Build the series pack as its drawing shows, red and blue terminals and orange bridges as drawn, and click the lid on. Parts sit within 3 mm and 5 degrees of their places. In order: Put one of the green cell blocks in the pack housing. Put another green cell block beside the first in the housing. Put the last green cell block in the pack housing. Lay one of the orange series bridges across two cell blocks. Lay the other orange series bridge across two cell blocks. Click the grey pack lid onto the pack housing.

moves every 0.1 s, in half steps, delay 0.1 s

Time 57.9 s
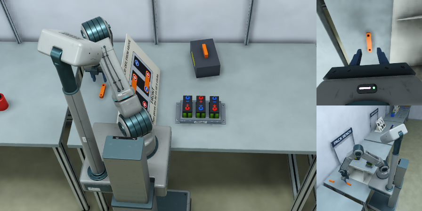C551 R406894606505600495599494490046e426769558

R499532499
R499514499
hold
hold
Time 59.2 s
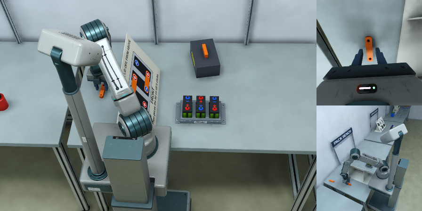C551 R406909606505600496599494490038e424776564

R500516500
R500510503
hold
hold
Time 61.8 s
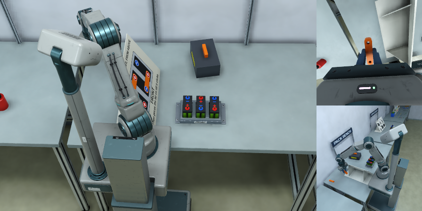C551 R411840603503600495594495467020e442746529

R572442465499530499500
R583460459500530500500
R590474455500528500500
R594482456499528499500
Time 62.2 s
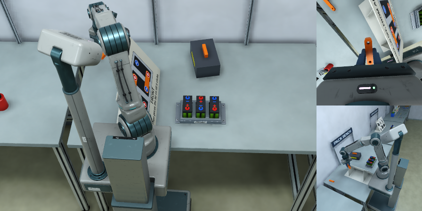C551 R429830594502600495585496447020e453741515

R593490457499530499500
R593498454499530499500
R593502454500528500500
R593504457500528500500
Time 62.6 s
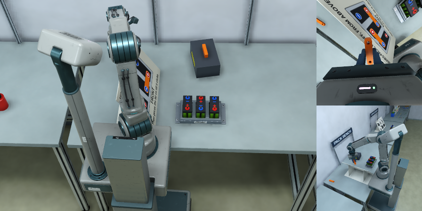C551 R449830585500600494571495430020e461740504

R593508460499530499500
R596510463499530499500
R596512466500528500500
R595514470500528500500
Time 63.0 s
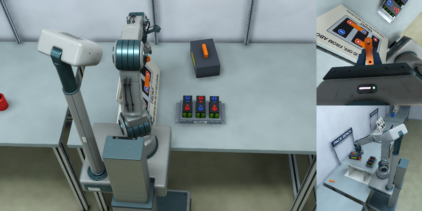C551 R470832576499600494554495416020e466740496

R593516471500530497500e514502488
R593520471500530497500
R595522470500528500500
R598524473500528500500
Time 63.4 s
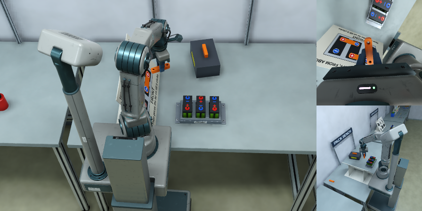C551 R491836570497600494534495406020e467740495

R598530475499528499500
R597534477500530497500
R594538477500530497500
R588542477500528500500
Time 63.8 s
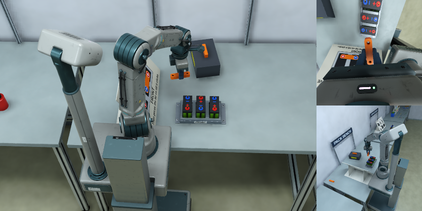C551 R512844565497600494512495401020e466740505

R583552480500526500500
R577562484500524497500
R571572484500514497500
R563580484
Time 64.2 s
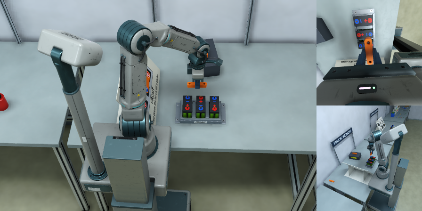C551 R529857560496600495496495400020e470744527

R546590488
R532594491
R518590495
R510580498
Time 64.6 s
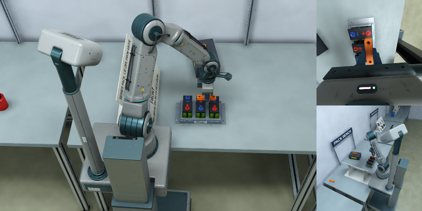C551 R537879558496600495496494400020e482753543

R504556498
R500532500
R499514501
hold
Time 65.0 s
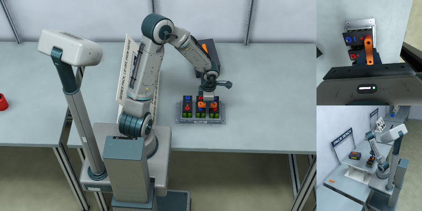C551 R538886558496600495496495400020e487757547

hold
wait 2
R501502501
R503504503
R503506503
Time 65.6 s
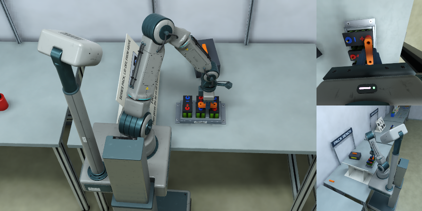C551 R538886558496600495496495400020e488758547

R501506501
R499508501
R499508501
R500508500
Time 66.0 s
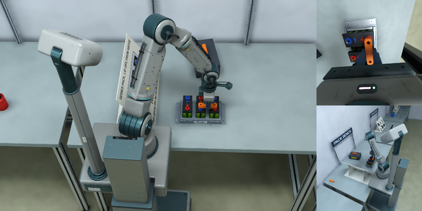C551 R538888559497600495495495400020e488759548

R499510501
R499510501
R499508501
R499506501
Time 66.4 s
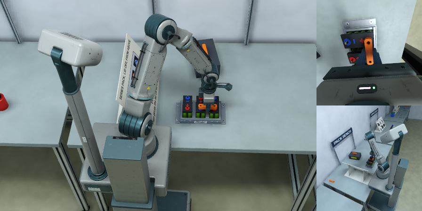C551 R538890559496600495496495400020e490760549

R499508501
R500508500
R500506500
hold
hold
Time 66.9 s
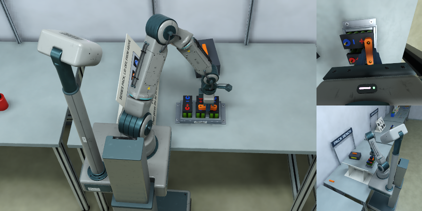C551 R538891559496600495496495400020e491760549

R499504501500500500515
R500502503501500501514
hold
R500502503500500500500
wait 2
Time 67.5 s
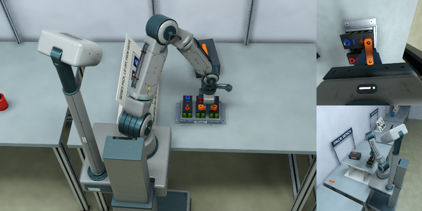C551 R538891559496600495495495400020e490760549

hold
hold
hold
R501488499
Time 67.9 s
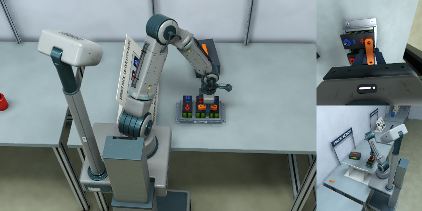C551 R538891559496600495496495400034e491760549

R500474497
R496452499
R492430503
R483414506500498500500
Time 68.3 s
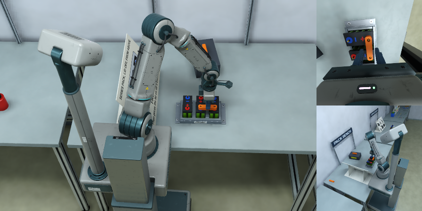C551 R537881559496600495496495400034e484755545

R475406507500496500500
R464408513501488499500
R454412518503478497503
R443420521504476496500
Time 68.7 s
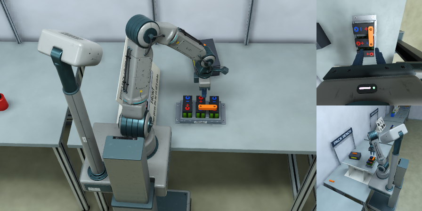C551 R530861562498600497505497400035e471745529

R435426522504476496500
R429434525503474497500
R425442526503474497500
R418452528503476497500
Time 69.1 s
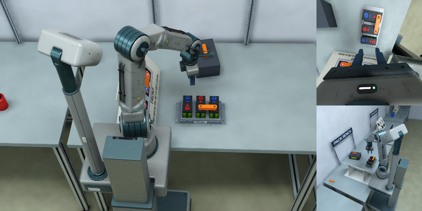C551 R514846567502600499524499403037e466740506

R414460530504476498500
R411464535506474497500
R411464538504474496503
R410468540503476497500
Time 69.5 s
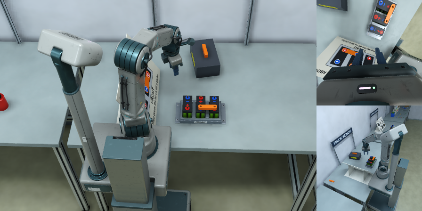C551 R495837574505600503542501409038e467740494

R411472541504476498500
R413476545506474497500
R415478549506474497500
R413484554503476497500
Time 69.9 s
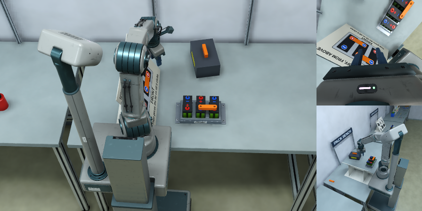C551 R476831584507599508558502419040e466740495

R412490558503476497503
R412492558506474497500
R415490555506474497500
R418492558506476497500
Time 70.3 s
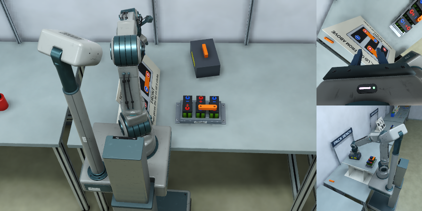C551 R457829596508599512573502431043e461740505

R419498562506476497500
R420504565503474497500
R417504565503474497500
R418508569506476497503
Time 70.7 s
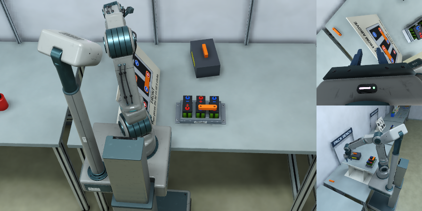C551 R439829610508598516584501446043e454742517

R420512570506476497500e451520560
R424516572506474497500
R426518570506474497500
R431524570506476497500
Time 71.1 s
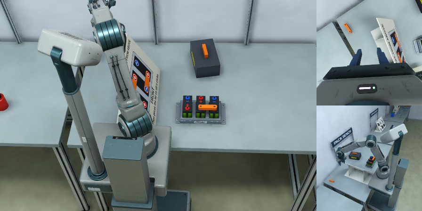C551 R421833625508598521593500463046e443747531

R438530571506476497500
R444540574506474497500
R450550573506474497500
R458558573506476497500
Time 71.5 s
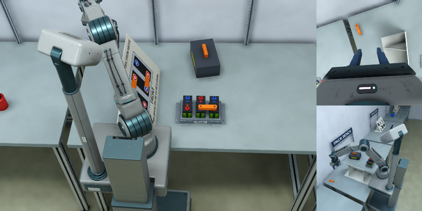C551 R408841641506597525598499482046e435756546

R464564573506476497500
R471570568506474497500
R475576561506476497500
R480580555506480497500
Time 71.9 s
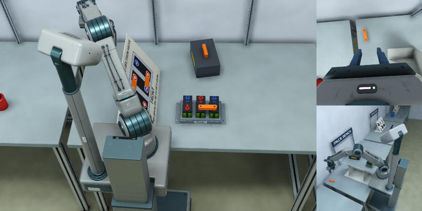C551 R400859657504596529600496502046e430769560

R481584550504484498500
R484588548
R485592543
R486596536
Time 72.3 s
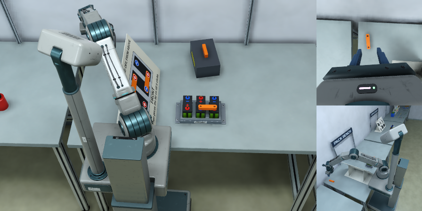C551 R396879666503595530600495507046e427785572

R489598530
R493590523
R497576516
R499552510
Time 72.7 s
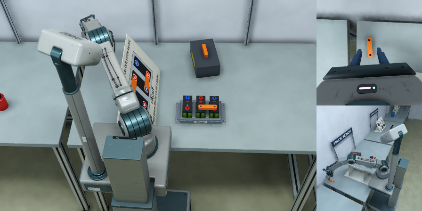C551 R395896671503595530600495507046e424800579

R502532507
R503514503
hold
hold
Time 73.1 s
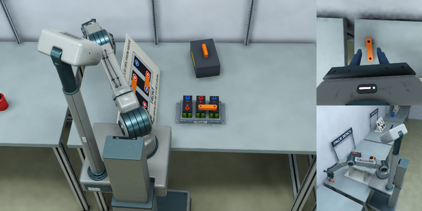C551 R395900672502595531600495507046e424803580

hold
R500504500
R500508500500500500496
R500516500
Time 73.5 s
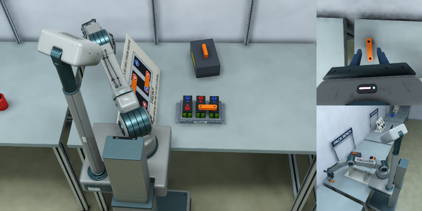C551 R395901672502595531600495507042e424804581

R501522499500500500496
R503530500
R501532501
R499528501
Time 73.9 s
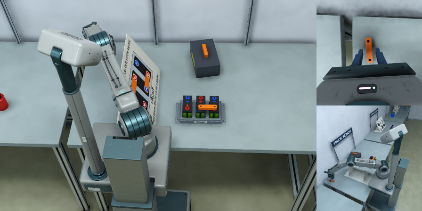C551 R395907672502595531600495507038e423808582

R500524500
R500516500
R501510499500500500497
R501506499
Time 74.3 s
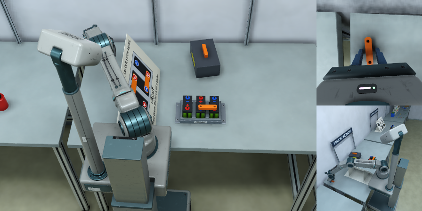C551 R395911672503595531600495507035e423810583

hold
hold
R500498500500500500465
hold
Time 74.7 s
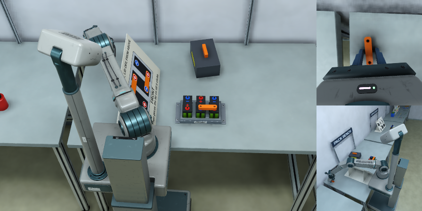C551 R395911672503595531600495507019e423811583

hold
R500500500
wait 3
R501490499
R501478499
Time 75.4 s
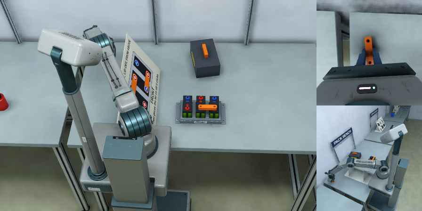C551 R395910672503595531600495507020e423810582

R501462496
R503446494
R502424491
R504410487
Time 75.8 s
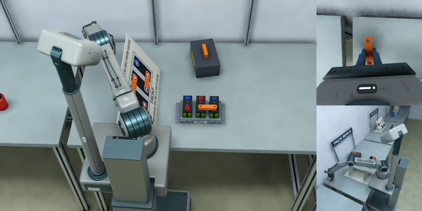C551 R396899670503595531600495507020e424801580

R505402483
R509402476
R511404470
R512408465
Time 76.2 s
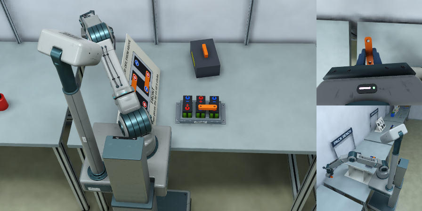C551 R397878665502595531600495507020e427785572

R514412461500504500500
R516414455499508499500
R522414452499518499500
R527414449500526500500
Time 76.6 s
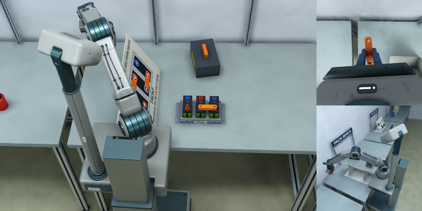C551 R401858656505595531600495500020e429770561

R531420445500530500500
R535426440499532499500
R542432438499532499500
R548436438500530500500
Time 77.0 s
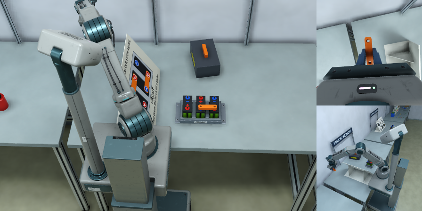C551 R408842643511595529597495477020e431758546

R556446438500530500500
R563454436499532499500
R566464433499532499500
R569470430499532499500
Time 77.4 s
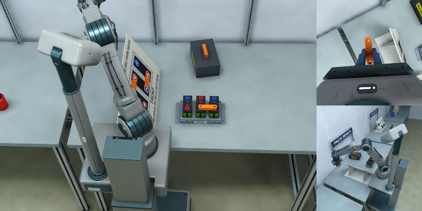C551 R423831627518595525588495453020e438749532

R573476431499532499500
R577482433500532500500
R580490435500530500500
R581496438499530499500
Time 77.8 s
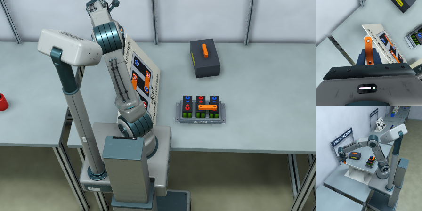C551 R437828614523595521577496436020e447743520

R581500441499532499500
R579504442499532499500
R582506442499530499500
R582506445500530500500
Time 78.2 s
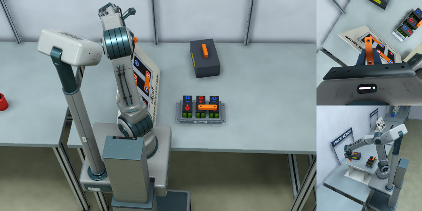C551 R455828602527595514560495420020e456740511

R585508448500530500500
R585512451500530500500
R587516455500532500500
R589520459499532499500
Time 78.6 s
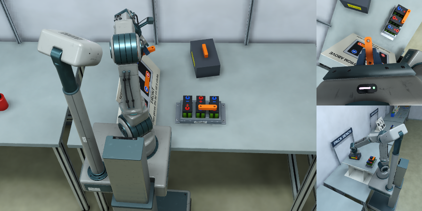C551 R474831591529595508540495408020e463740504

R590524460499530499500
R589528462500530500500
R590532466500530500500
R591536472499530499500
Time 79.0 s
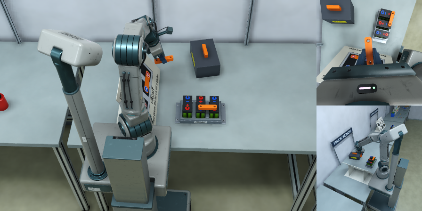C551 R494837583530595501518495402020e464740504

R587546476499530499500
R581556476501528499500
R573566479501522499500
R562572486500516500500e480518587
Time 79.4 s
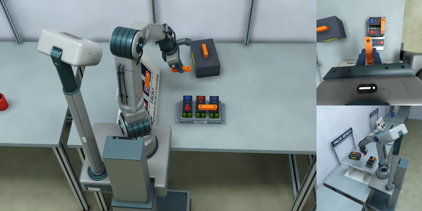C551 R513852578530595493496495400020e461741517

R548580489
R538588491
R529594494
R523596499
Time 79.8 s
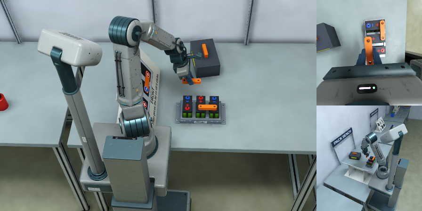C551 R521869576530595493493494400020e460748538

R514584499
R507564498
R501540499
R497522500
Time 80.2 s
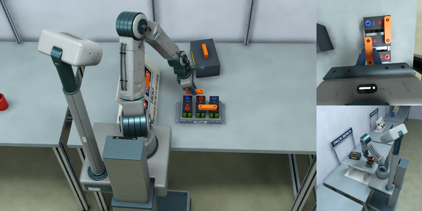C551 R523883576530595493494494400020e464756551

R497508500
R499502499
hold
hold
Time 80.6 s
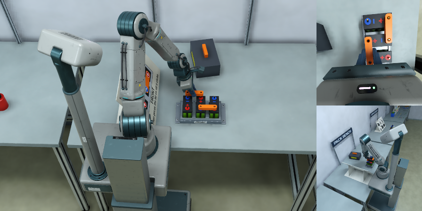C551 R523885576530595493494495400020e464756552

hold
R499502499
R498506496
R498508496
R499506499
R500506500
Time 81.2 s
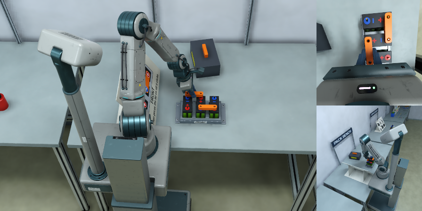C551 R522886575530595493494494400020e464757553

R500508500
R500508500
R500508500
R500508500
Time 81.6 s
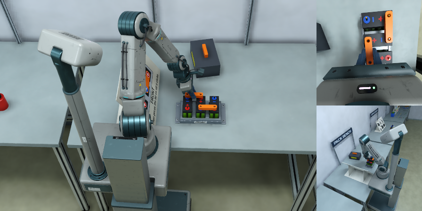C551 R522888575530595493494495400020e465758554

R500508500
R500508500
R501508499
R499508499
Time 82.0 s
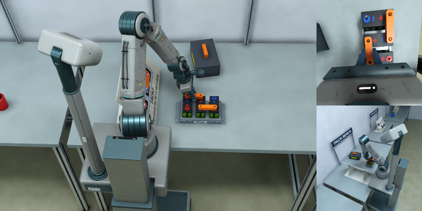C551 R522889575530595493494494400020e465759556

R499508499
R499506499
hold
hold
